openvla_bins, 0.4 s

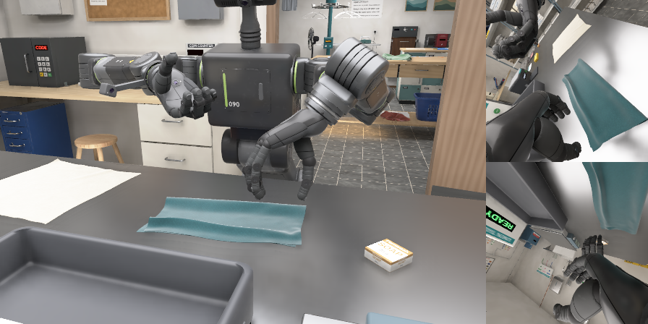R -98 -134 610, 32 -25 -92, 43 90 -9, 52, tips 15 13 124, 21 80 125, 4 80 125, -12 81 122, -27 83 109. L 63 47 627, -3 99 13, 98 5 -17, 52, tips 15 -13 124, 21 -80 125, 4 -81 125, -12 -81 122, -27 -83 109. Camera 340, -1 -94 -33

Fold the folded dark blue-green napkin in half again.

105 163 129 234 212 56 138 128 128 128 128 128 128 128 128 128 128 128 128 128 128 128 128 128 128 128 128 128 140 128 128 128 128 128 128 128 128 128 128 128 128 128 128 128
